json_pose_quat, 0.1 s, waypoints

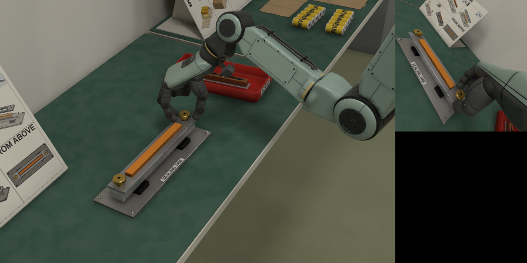R 617 145 920, 0 0 -100, 74 67 0, 36, tips 20 28 149, 30 84 150, 8 84 150, -13 48 79. Camera -263 870 1737, 60 -52 -61, -68 -74 -4
{"arm": {"position": [0.617, 0.145, 0.920], "rotation": [0.000, 0.406, 0.914, 0.001], "gripper": 0.036, "thumb": [0.020, 0.028, 0.149], "index": [0.030, 0.084, 0.150], "middle": [0.008, 0.084, 0.150], "ring": [-0.013, 0.048, 0.079]}}

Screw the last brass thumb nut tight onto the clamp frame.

{"arm": {"position": [0.618, 0.145, 0.921], "rotation": [0.000, 0.408, 0.913, 0.001], "gripper": 0.034, "thumb": [0.020, 0.031, 0.148], "index": [0.030, 0.082, 0.150], "middle": [0.008, 0.082, 0.149], "ring": [-0.013, 0.048, 0.080]}}
